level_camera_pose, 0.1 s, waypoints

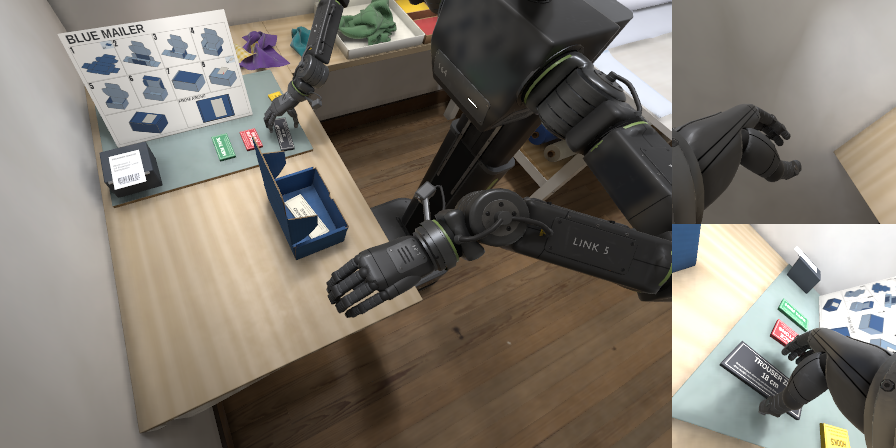R -98 765 771, 0 100 0, -96 1 -29, 68, tips 13 -1 104, 18 79 106, 4 79 105, -10 80 102, -24 81 90. L 55 424 136, -46 86 -21, 78 51 36, 31, tips 13 -18 104, 18 -62 105, 3 -61 105, -11 -62 102, -23 -63 92. Base. Camera 1597, 8 87 48, 100 -9 0
R475691443500600500404501471068t500500500i500500500m500500500r500500500l500500500 L514606284454586479578551536031t500500500i500500500m500500500r500500500l500500500 B500500500

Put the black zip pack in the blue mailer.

R476695443500600500404500471068t500499500r499501500l501501500 L514606284455587479579550537031m500499500 B499500499
